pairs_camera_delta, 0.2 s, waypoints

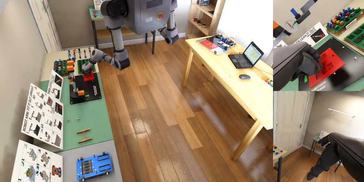R 2 -708 1766, -47 49 73, -35 -87 36, 96, tips 15 -12 123, 26 105 124, 5 106 125, -16 106 122, -40 102 103. L -420 -148 1632, 0 73 68, 98 -15 15, 4, tips 16 -39 122, 21 -59 125, 5 -58 124, -12 -43 55, -28 -40 50. Base. Camera 1947, 0 -73 -69

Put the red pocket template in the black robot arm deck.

R: position x=+0 y=+0 z=+0 | L: position x=+3 y=-8 z=+31 grip=-4 thumb thumb_x=+2 thumb_y=-17 thumb_z=-7 index index_x=-1 index_y=+11 index_z=-4 middle middle_x=+0 middle_y=+9 middle_z=-5 ring ring_x=+0 ring_y=+0 ring_z=+0 little little_x=+0 little_y=+0 little_z=+0 | base forward=+0 left=+0 turn_left=+0.0
